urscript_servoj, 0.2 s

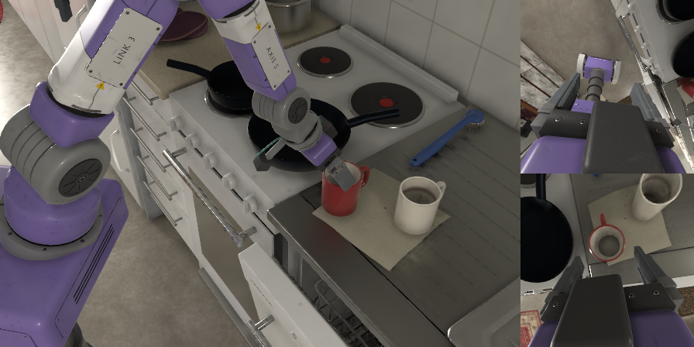R joints 30 17 -30 127 -26 -10 14, 287 -540 1027, 35 -36 -87, -72 -70 0, 94. L joints -34 34 1 86 -18 73 43, 427 -44 1226, 0 0 -100, 0 -100 0, 94. Torso joints 355. Camera -465 -574 1723, 71 16 -69, 20 -98 -2
servoj([0.5281, 0.3025, -0.5210, 2.2244, -0.4466, -0.1732, 0.2357]) # right
rq_move(0) # right
servoj([-0.5994, 0.5954, 0.0184, 1.5025, -0.3089, 1.2660, 0.7429]) # left
rq_move(0) # left
set_torso([0.355])

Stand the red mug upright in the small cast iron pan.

servoj([0.5445, 0.3293, -0.5080, 2.2107, -0.4492, -0.1868, 0.2435]) # right
servoj([-0.5993, 0.5962, 0.0185, 1.5014, -0.3088, 1.2664, 0.7426]) # left
